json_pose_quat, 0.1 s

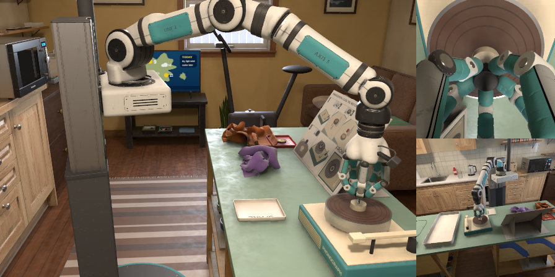R 560 -507 142, 0 0 -100, -51 86 0, 21, tips 0 -19 146, 18 -6 146, 11 16 146, -10 14 146, -17 -6 145. Base. Camera -49 -1200 573, 27 90 -33, 96 -28 1
{"arm": {"position": [0.560, -0.507, 0.142], "rotation": [0.001, 0.262, -0.965, 0.000], "gripper": 0.021, "thumb": [0.000, -0.019, 0.146], "index": [0.018, -0.006, 0.146], "middle": [0.011, 0.016, 0.146], "ring": [-0.010, 0.014, 0.146], "little": [-0.017, -0.006, 0.145]}, "base": [0.000, 0.000, 0.000]}

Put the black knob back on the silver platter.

{"arm": {"position": [0.561, -0.507, 0.140], "gripper": 0.006, "thumb": [0.000, 0.003, 0.132], "index": [-0.011, 0.003, 0.125], "middle": [-0.005, -0.010, 0.126], "ring": [0.006, -0.011, 0.125], "little": [0.008, 0.005, 0.127]}}
